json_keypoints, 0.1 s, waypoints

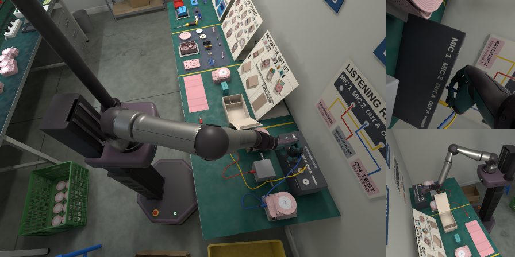R 758 -22 140, 63 -68 -38, 72 69 -3, 0, tips 16 37 106, 19 54 108, 6 45 62, -11 43 56, -22 42 51. Base. Camera 402 -338 997, -12 49 -87, 99 4 -11
{"arm": {"points": [682.2, 58.6, 185.5, 750.5, -29.4, 139.8, 765.0, -15.5, 139.2], "thumb": [15.8, 37.4, 106.2], "index": [18.7, 54.2, 108.3], "middle": [6.4, 45.1, 62.3], "ring": [-10.5, 42.9, 55.8], "little": [-22.2, 41.5, 51.2]}, "base": [0.0, 0.0, 0.000]}

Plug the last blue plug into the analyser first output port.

{"arm": {"points": [679.0, 59.6, 178.0, 747.3, -28.7, 132.8, 761.7, -14.9, 131.9], "thumb": [19.5, 56.2, 94.3], "index": [23.7, 34.0, 91.3], "ring": [-10.7, 43.1, 55.4], "little": [-21.7, 41.8, 51.5]}, "base": [0.5, -0.1, 0.000]}
